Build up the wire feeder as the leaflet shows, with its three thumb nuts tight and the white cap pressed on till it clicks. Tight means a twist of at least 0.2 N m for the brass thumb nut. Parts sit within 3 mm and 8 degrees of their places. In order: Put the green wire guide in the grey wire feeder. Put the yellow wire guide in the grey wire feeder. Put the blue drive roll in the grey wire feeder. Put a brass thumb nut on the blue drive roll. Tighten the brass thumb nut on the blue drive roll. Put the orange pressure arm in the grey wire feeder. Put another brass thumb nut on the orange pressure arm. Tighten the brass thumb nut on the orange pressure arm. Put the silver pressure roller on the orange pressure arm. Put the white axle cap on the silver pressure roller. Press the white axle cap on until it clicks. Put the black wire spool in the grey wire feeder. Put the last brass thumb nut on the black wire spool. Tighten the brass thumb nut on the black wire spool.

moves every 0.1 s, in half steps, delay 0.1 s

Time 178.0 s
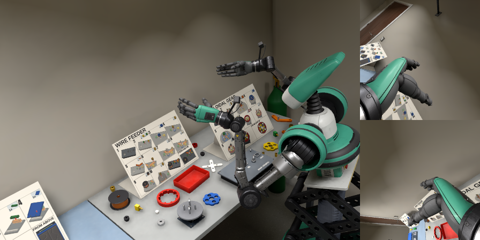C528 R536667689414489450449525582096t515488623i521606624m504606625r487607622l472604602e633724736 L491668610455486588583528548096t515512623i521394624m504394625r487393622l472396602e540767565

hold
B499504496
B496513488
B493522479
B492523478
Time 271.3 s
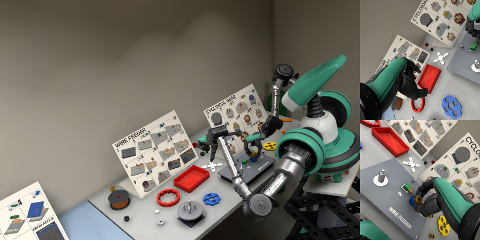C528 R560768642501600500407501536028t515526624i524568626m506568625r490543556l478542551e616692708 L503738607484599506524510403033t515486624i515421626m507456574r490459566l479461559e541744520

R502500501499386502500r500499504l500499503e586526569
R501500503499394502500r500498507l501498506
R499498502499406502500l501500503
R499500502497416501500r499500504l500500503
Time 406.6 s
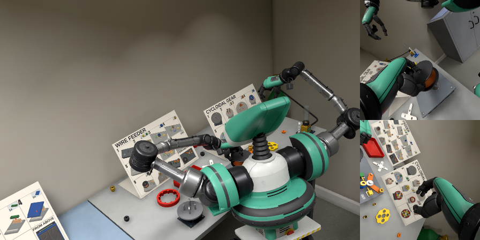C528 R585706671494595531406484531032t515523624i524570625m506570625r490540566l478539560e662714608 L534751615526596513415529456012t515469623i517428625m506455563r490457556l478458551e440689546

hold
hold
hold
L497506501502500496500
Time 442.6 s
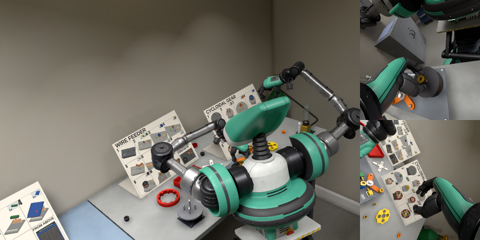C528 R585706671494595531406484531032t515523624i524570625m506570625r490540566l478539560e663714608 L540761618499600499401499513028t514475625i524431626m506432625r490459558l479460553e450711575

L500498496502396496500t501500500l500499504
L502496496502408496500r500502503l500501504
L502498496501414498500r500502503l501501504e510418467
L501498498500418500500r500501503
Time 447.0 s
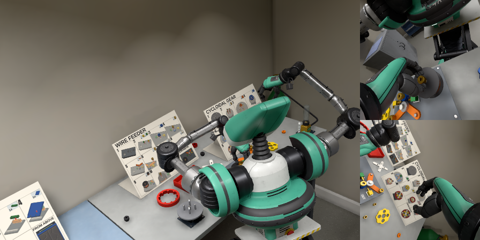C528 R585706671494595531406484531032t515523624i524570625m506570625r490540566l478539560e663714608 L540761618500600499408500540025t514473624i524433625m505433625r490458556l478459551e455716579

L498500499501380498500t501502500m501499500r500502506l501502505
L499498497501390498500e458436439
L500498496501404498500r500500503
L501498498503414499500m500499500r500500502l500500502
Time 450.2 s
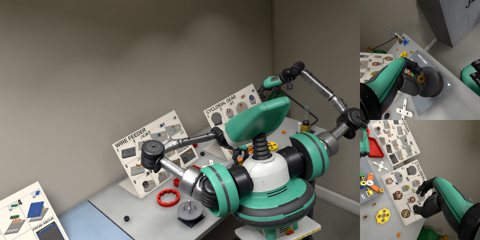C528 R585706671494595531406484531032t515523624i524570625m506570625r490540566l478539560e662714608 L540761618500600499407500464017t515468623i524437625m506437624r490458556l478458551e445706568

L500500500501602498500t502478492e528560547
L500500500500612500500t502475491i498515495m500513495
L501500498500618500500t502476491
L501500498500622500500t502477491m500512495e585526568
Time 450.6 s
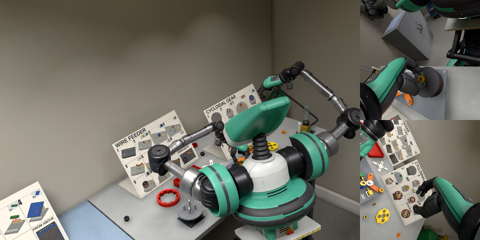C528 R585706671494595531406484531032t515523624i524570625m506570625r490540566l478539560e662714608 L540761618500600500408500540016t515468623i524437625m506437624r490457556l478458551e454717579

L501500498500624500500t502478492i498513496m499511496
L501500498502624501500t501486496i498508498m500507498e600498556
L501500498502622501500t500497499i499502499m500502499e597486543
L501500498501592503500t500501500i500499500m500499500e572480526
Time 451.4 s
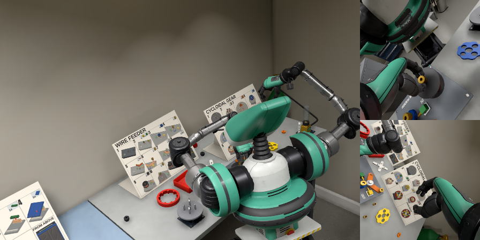C528 R585706671494595531406484531032t515523624i524570625m506570625r490540566l478539560e663713608 L540761618500600499445501584022t514472624i524435625m506435625r490457556l478458551e467716588

L498500499500374500500
L500498500502376501500m500499500e412472430
L498498499500378500500t500501501i500499500r500502502l500501502
L499498497501384498500t500501501m500499500r500501504l500501503e448442434
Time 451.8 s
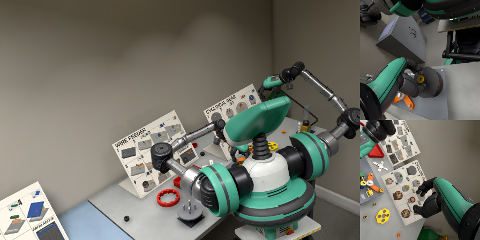C528 R585706671494595531406484531032t515523624i524570625m506570625r490540566l478539560e663714608 L540761618499600499401499511025t515473623i524433625m506433625r490457556l478459551e450711574

L499498497501396498500t500501501m500499501r501503504l501503504
L501498498503408499500r500501505l501501505e491418455
L501498498503416499500m500499500r500500504
L502498496501420498500r500500504l500500503e526412475
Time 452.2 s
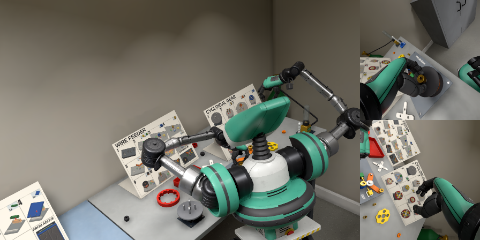C528 R585706671494595531406484531032t515523624i524570625m506570625r490540566l478539560e663713608 L539761618500600499417499445027t514474624i524432625m506432625r490459562l479461557e447696565

L502500496500420500500r500500502
L501500498499418502500r500500502l500500502e528472511
L500500500501406503500r500500502e527514540
L501498503502390501500
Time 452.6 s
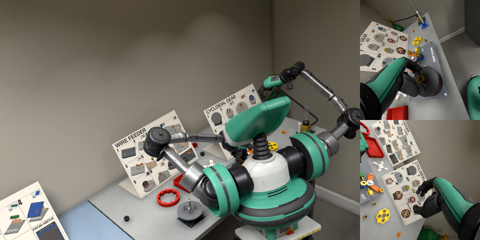C528 R585706671494595531406484531032t515523624i524570625m506570625r490540566l478539560e662714608 L540761617500600498464498407028t514474624i524432625m506432625r490459565l478461559e453689567

L502496501502382501500
L503496499501378503500t501497500i500503500m500502500e610466557
L503500499499378502500t501495500i500505500m500504500
L502500501498386504500t500495500i500505500m500504500e606488543
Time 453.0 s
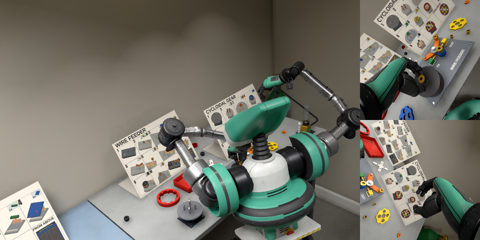C528 R585706671494595531406484531032t515523624i524570625m506570625r490540566l478539560e662714608 L540761618502600500547499412023t515472624i524434625m506433625r490460566l478461560e472684579

L501500498498426504500t500499500i500501500m500502500
L499498497499470502500t501486496i499506498m500505498r500500499l501500499
Lt504472489i498513495m500511495r500500497l501500497
Lt505467486i497517494m499514494
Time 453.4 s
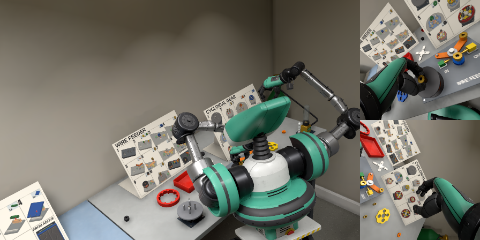C528 R585706671494595531406484531032t515523624i524570625m506570625r490540566l478539560e662714608 L540761618501600500573499432017t514469624i524436625m506437624r490460565l479461558e481683582

L500498500499508502500t504473489i497514495m499510496r500500497l501500497
L500498500500548500500t504472489i497516495m500511496r500500497l501500498
L498498499501594498500t504475490i497515495m500509496l500500498e418504467
L498498499501618498500t503480493i498512496m501507497r500500497l500500498
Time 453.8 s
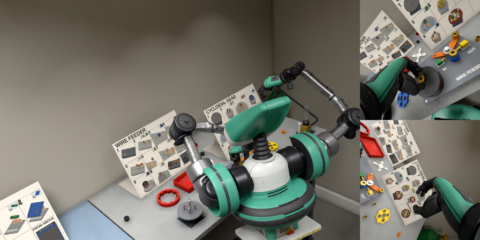C528 R586706671494595531406484531032t515523624i524570625m506570625r490540566l478539560e662714608 L540761618501600499547499412016t515468624i524437625m506438624r490460561l479461555e473684579

L500498500501622498500t503482494i498510497m500506498l500500498e390530448
L500498500501616498500t502485495i498509497m500505498r500499497l500499498
L501498498501610498500t501488497i498508498m500504499l500499498e419530447
L501498498503600499500t501489497m501503499r500499498l500499498
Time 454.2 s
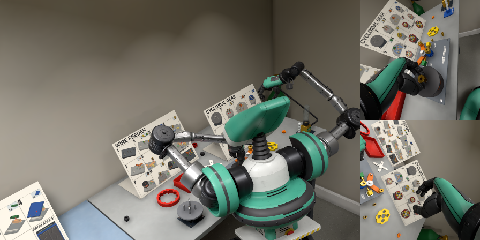C528 R585706671494595531406484531032t515523624i524570625m506570625r490540566l478539560e663714608 L540761618500600499466499406017t515468624i524436625m505437624r490459558l479460553e453690568

L501498498503592499500
L501498498501586498500t501489497r499499499l500499499
L501498498501586498500t502490497i499507498e477578511
L500498500501586498500t502491497r500499499
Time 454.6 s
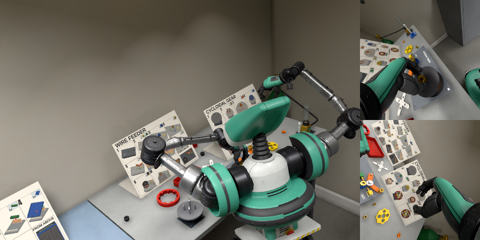C528 R585706671494595531406484531032t515523624i524570625m506570625r490540566l478539560e663714608 L540761618500600500416500445017t515469624i524436625m506436625r490458557l478459551e445701566

L500500500500590500500t502492498i499505499m500503499r500499499
L501500498500600500500t501490497i499506498m500504498
L501500498500610500500t501486496i498509497m499505498e542554554
L501500498500618500500
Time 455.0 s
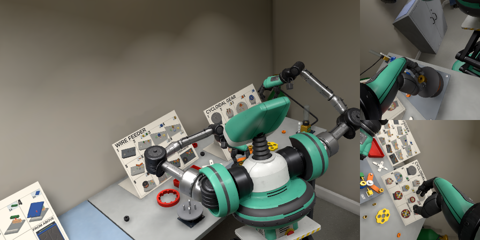C528 R585706671494595531406484531032t515523624i524570625m506570625r490540566l478539560e662714608 L540761618500600499401500513017t515469624i524437625m506436625r490458556l478458551e449716575

L501498498500622500500t501485495m500506498e581526567
L501500498501622498500t501484495i499509497
L501500498502622501500t501487496i499507498m500505498e595502556
L501500498502622501500t501495498i500503499m500502499e599484549
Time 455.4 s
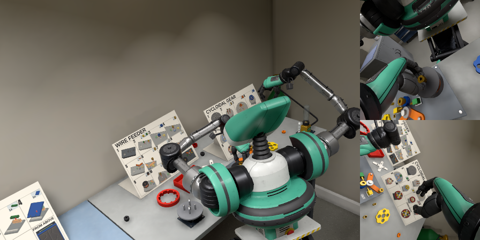C528 R585706671494595531406484531032t515523624i524570625m506570625r490540566l478539560e663713608 L540761618502600499447501585017t515469624i523437625m506437625r490458556l478458551e467720588

L501498498501612503500t500501500i500499500m500499500e586474533
L499498497501534503500i500498500m500498500
L498500499501444503500t499501500i500497500m500497500
L496500500501390503500t499501500i500497500m500497500e414500462
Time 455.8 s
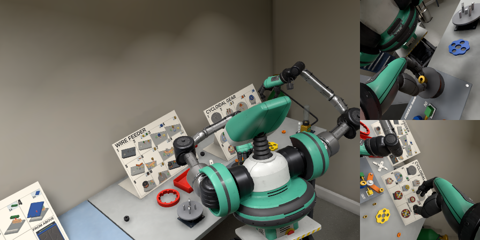C528 R586706671494595531406484531032t515523624i524570625m506570625r490540566l478539560e663714608 L540761618501600499470501595022t515472624i523435625m506435624r490458556l478458551e473718591

L496500500501378503500i500497500m500497500
L496498498500376500500t501501500m500499500e401486438
L499498497500376500500t500502500m500499500r500500503l500501503
L498498499500378500500m500499501r500501504e423464431
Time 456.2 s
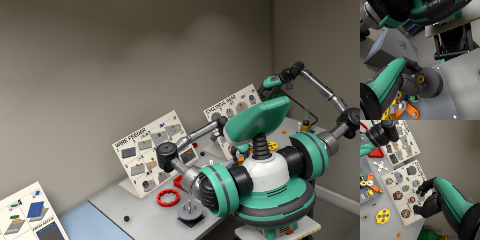C528 R585706671494595531406484531032t515523624i524570625m506570625r490540566l478539560e663713608 L540761618500600499408500538026t515473624i523432625m506433624r490458557l478459552e454715579

L500500500501382498500r500503504l501502506
L500498500501392498500r500501505e458432439
L501496498501404498500r500501505l500500503
L502498496502412501500r500500504l500500502
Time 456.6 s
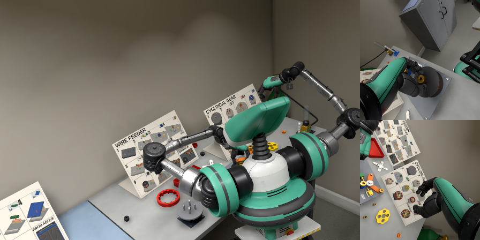C528 R585706671494595531406484531032t515523624i524570625m506570625r490540566l478539560e662714608 L539761618500600498407499462027t515474624i523432625m506432625r490460563l479461557e446703567

L502500496502418501500l500500502
L501500498502420501500r500500502
L501500498502418501500r500500501e517480511
L501498498502406501500e523512536
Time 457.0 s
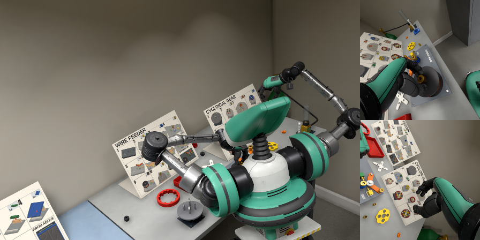C528 R585706671494595531406484531032t515523624i524570625m506570625r490540566l478539560e662714608 L540761618500600499445499417027t515474624i523432625m506432625r490460566l478461559e450692566

L500498500500392500500
L502498501502382501500
L504498502501378503500t500498500i500499500m500502500e606464561
L504498502501378503500t500495500m500505500
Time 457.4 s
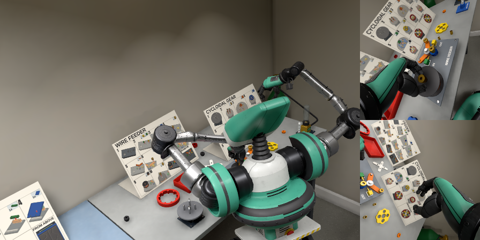C528 R585706671494595531406484531032t515523624i524570625m506570625r490540566l478539560e662714608 L540761618502600499523499403027t515474624i523432625m506432625r490460566l478461559e464689577

L502500501500382504500t500495500e609486549
L501500498498418504500t500493498i500504499m500503498
L499498497498464504500t502479493i499512498m500509496r500500498l501500498
L498498499499492502500t504467485i498519495m500516492r500500497
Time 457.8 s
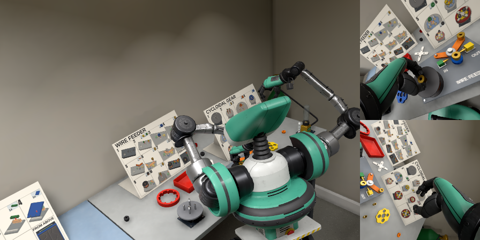C528 R586706671494595531406484531032t515523624i524570625m506570625r490540566l478539560e663713608 L540761618501600499573499432018t515469624i524435625m506436625r490460566l479461559e479688584

L498498499t505465483i498517494m499518492r500500497l501500497
L498498499500504500500t504471488i498514495m499514494r500500497
L499498502500540500500t503473489i498512496r500500497l501500498
L499498502500586500500i497513496m501512495r500500497l500500498e430502470
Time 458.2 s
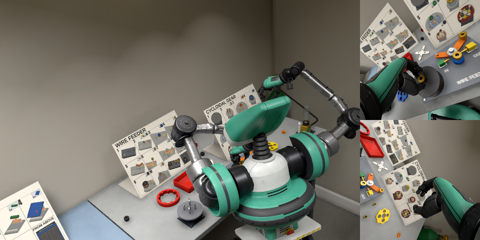C528 R586706671494595531406484531032t515523624i524570625m506570625r490540566l478539560e663713608 L540761617500600499566499425015t515468624i524436625m505438624r490460562l479460556e477688583

L498498499501614498500t503478492i498510497m501509497r500500497l500500498
L498498499501622498500t502480493i498509497m500508497l500500498e388524443
L500498500501622498500t501481493r500499497l500499498
L501500498501618498500t500484495i499508498m500507497l500499498e413536442
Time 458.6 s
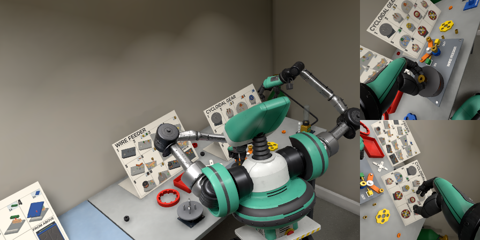C528 R585706671494595531406484531032t515523624i524570625m506570625r490540566l478539560e662714608 L540761618500600499488499401016t516468624i523435625m505438625r490460559l479460553e456693573

L501498498501610498500t500485495l500499498e434532452
L501498498502598496500r500499499
L501500498502590496500l500499499
L501500498501586498500r499499499e486540502
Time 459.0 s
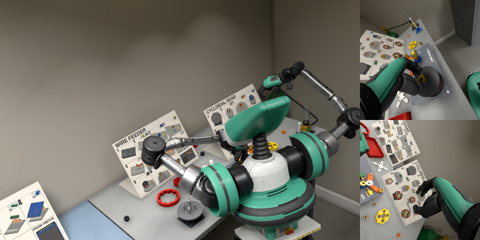C528 R585706671494595531406484531032t515523624i524570625m506570625r490540566l478539560e663713608 L539761618500600500425500434017t515468624i524436625m506437625r490459557l478459551e446700566

L501498498500584500500t501484495m500508497r499499499
L501498498500586500500
L501500498500598500500t501483494i498509497m500509497r500498499
L501500498501610498500e543554557
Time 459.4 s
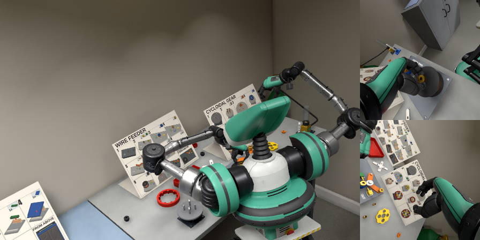C528 R585706671494595531406484531032t515523624i524570625m506570625r490540566l478539560e663713608 L539761618500600500400500492017t515468624i524436625m506437625r490458556l478458551e447712571

L501500498501618498500
L501500498500622500500e580528568
L502498496500622500500
L502498496500622500500t501486496i499507498m500506497e599502557
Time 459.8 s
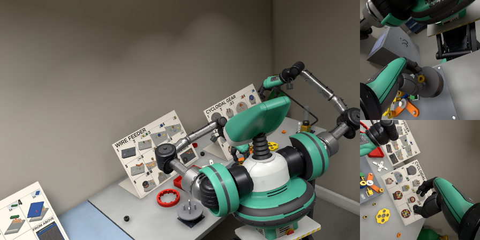C528 R585706671494595531406484531032t515523624i524570625m506570625r490540566l478539560e663714608 L540761618501600500429501571017t515468624i523436625m506438625r490457556l478458551e462719585

L499500497502624501500t500494498i500502499m500502499
L499500497501612503500t500499500i500499500m500499500e588478534
L499500497501534503500t500501500i500498500m500498500
L499498497501442503500i500497500m500497500e459492484
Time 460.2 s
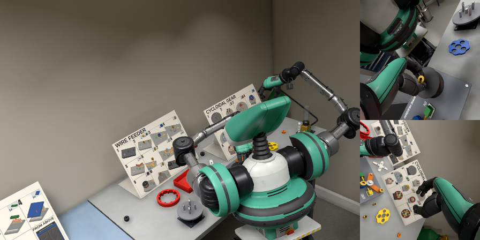C528 R586706671494595531406484531032t515523624i524570625m506570625r490540566l478539560e662714608 L540761618501600499486502599020t516472625i523435625m506437625r490457556l478458551e477717592

L496500500501390503500t499500499i500497500m500497500
L496500500501378503500t500501499m500497500e404494451
L496500498499378502500i500500501
L498498499500376500500i500501500m500498500e407472430
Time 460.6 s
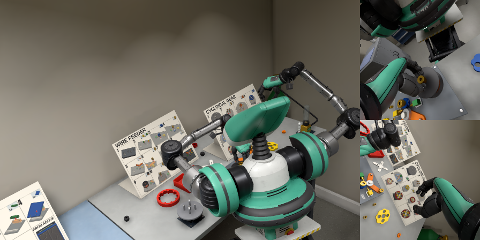C528 R585706671494595531406484531032t515523624i524570625m506570625r490540566l478539560e662714608 L540761618500600499419500558025t515473624i523433625m506433625r490457556l478458551e459716583

L500498500500376500500t500501500i500500501r500501502l500501501
L498498499503378499500t500502501i500499500r500502506l501502505e441444431
L499498497503392499500r500502504l500502504
L499498497501406498500r500502506l501502504e485424453
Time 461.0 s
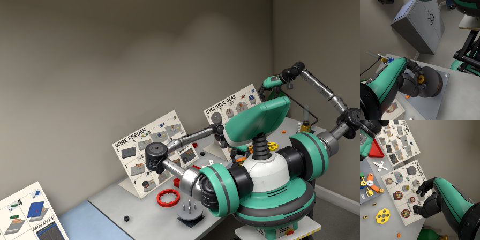C528 R585706671494595531406484531032t515523624i524570625m506570625r490540566l478539560e662714608 L539762618499600499403499478027t515475624i523432625m506432625r490459560l478460555e447706569

L501498498501414498500r500501505l501502503
L501498498503418499500m501500500
L501500498502420501500l500500502
L501500498500420500500r500500502e529460505
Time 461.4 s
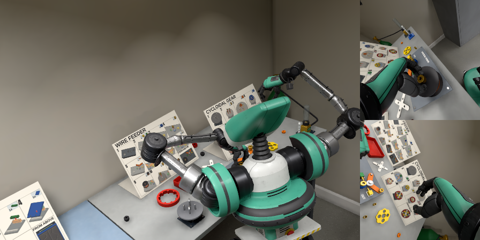C528 R585706671494595531406484531032t515523624i524570625m506570625r490540566l478539560e662714608 L540761618500600499433500426028t515475624i523432625m506432625r490460565l479462558e450689564

L500500500499410502500r500500501e526504533
L502498501499398502500t500498500l500499501
L502498501502388501500t500494500i501504500m500504500
L502498501501384503500i501500500
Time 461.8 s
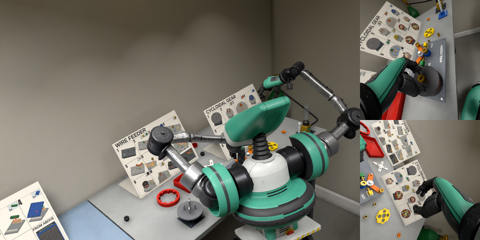C528 R585706671494595531406484531032t515523624i524570625m506570625r490540566l478539560e663714608 L540761618501600499497499400025t515473624i523433625m507433625r490460566l478461559e459687572

L503498499501414503500t500495500i500499500m500504500
L503498499501460503500t500498500m500505500
Lt501491497i499505499m499504498
Lt503476491i499513497m499511495r500500497l501499498
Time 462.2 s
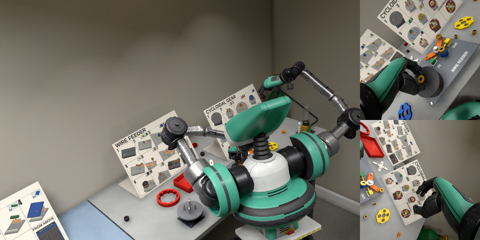C528 R585706671494595531406484531032t515523624i524570625m506570625r490540566l478539560e663714608 L540761618501600500535499406020t515470625i523433625m507436626r490460566l478461559e469685578

Lt505465484i498518494m499516492
Lt504470487i498514496m499514494r500500497l501499497
Lt503473489i498513496m499513495r500500497
Ll500500498
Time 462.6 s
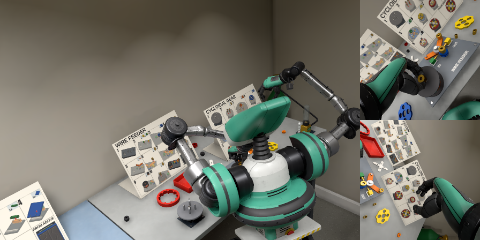C528 R585706671494595531406484531032t515523624i524570625m506570625r490540566l478539560e663714608 L540761617500600500535499406016t515467624i524436625m505437625r490460562l479460556e469685578

Lr500500497l500500498
L500498500500530500500l500500498e474502485
L500498500500572500500r500499497l500499498
L500498500501600498500t503472488i497513496l500499498e411532454
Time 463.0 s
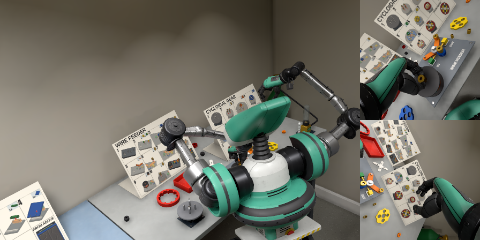C528 R585706671494595531406484531032t515523624i524570625m506570625r490540566l478539560e662714608 L540761618500600499512499401015t516467624i524436625m505438625r490460559l479459554e463686575

L501498498501608498500t502473489r500499498l500499498
L503498499501604498500t500470487i498515495r500499498l500499498
L504498500501596498500t497467484i498519493m501513493e448542470
L505498498501590498500t495464482i498522492m501514493r499499499
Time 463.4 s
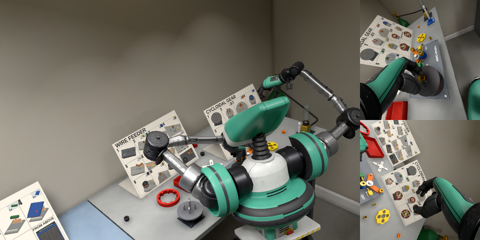C528 R585706671494595531406484531032t515523624i524570625m506570625r490540566l478539560e662714608 L539762618500600499443499418013t524466624i523434625m504441624r490458557l478458551e448695566

L506496496501588498500t493465482m501513493r499499499
L508496497501586498500t489467482m501511493e483582516
L510496494499566497500t489468484m501509495e490578520
L511494492499534497500t487471486i498521492m501506496r500499500e498544513
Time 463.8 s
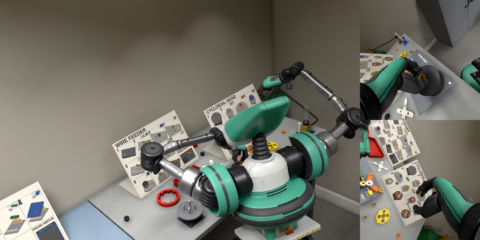C528 R585706672494595531406484531032t515523624i524570625m506570625r490540566l478539560e662714608 L538762619500600500408500460011t525464623i523433626m505444623r490458556l478458551e444709567

Lt485473487i498520493m501504497
L510494489t483474488i498519494m501502498
Lt483476489i498518494m502501498
Lt483477490m502500499
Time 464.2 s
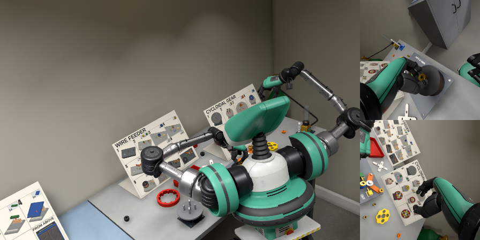C528 R585706671494595531406484531032t515523624i524570625m506570625r490540566l478539560e663713608 L538762619501600501407501464009t512463623i524433626m505445623r490457556l478458551e444710567

Lt496480492i498519494m501502499
L507494486497490501500t505498500i499507498m500501500
L503494486497470501500t507513505i500495501m499501500
L497496487497470501500t506515506i500492502m499500500
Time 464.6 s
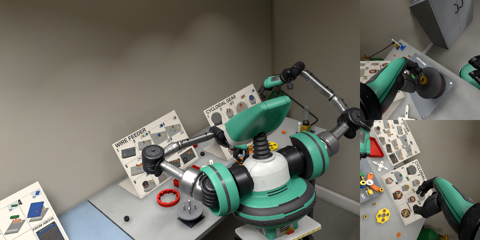C528 R586706671494595531406484531032t515523624i524570625m506570625r490540566l478539560e663713608 L540761619501600501410501455000t504451617i523438625m506443624r490457556l478458551e444708567

L496500489497484501500t507514505i500492501m499500499
L498506490t507513505i500495500m499500499
Lt507512504i500496500m500499499
Lt509521505i500494500m500490501r500500503l500500502
